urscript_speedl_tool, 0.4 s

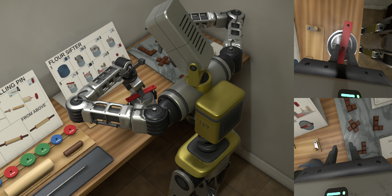R 9 1284 1618, -22 94 26, 76 0 65, 36. L -105 1311 1347, 27 94 19, 57 0 -82, 23. Base. Camera 1475, -4 71 71, 100 6 0

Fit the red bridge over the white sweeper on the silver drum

speedl(in_tool([0.000, 0.000, 0.000, 0.00, 0.00, 0.00]), a=5) # right
rq_move(171) # right
speedl(in_tool([-0.002, 0.000, 0.006, 0.00, 0.00, 0.00]), a=5) # left
rq_move(255) # left
set_base([0.000, 0.000, 0.000])
